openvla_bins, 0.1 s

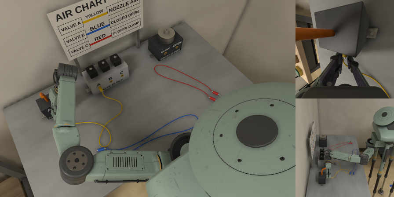R -411 70 952, -41 68 60, 70 -19 69, 12. Base. Camera 1779, 1 -50 -87

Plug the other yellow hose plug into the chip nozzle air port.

127 127 129 128 128 128 14 128 128 128
